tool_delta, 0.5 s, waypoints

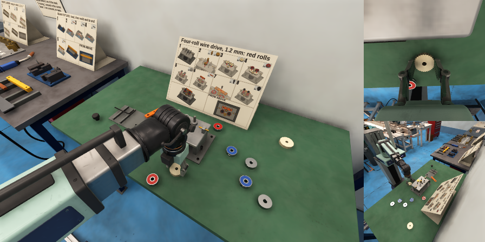R -31 524 280, 0 100 0, 85 0 -53, 45. Base. Camera 546, -2 72 69, 100 2 0

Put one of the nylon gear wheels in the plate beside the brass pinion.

R520486431501500500491 B500499500
